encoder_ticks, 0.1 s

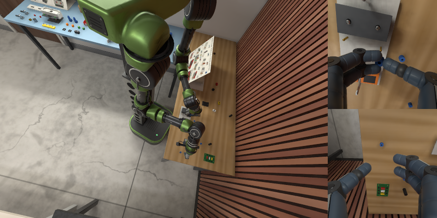R joints -1 -12 121 -36 -91 -119, 405 -278 169, 0 0 -100, -41 91 0, 35, tips 0 -27 145, 12 25 146, -12 26 146. L joints -50 -11 101 -38 -77 -106, 344 12 53, 0 0 -100, 94 35 -1, 1, tips 0 9 129, 12 -9 130, -12 -9 131. Torso joints 768. Base. Camera 254 -494 1069, -11 39 -91, 86 50 11
2032,1913,3428,1634,1012,690,35,0,-27,145,12,25,146,-12,26,146,1484,1920,3201,1616,1167,847,1,0,9,129,12,-9,130,-12,-9,131,768,0,0,2048

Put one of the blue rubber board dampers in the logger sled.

2032,1913,3428,1634,1012,690,36,0,-27,145,12,26,146,-12,26,147,1505,1930,3159,1647,1196,841,0,0,7,128,12,-6,129,-12,-7,129,768,0,0,2048
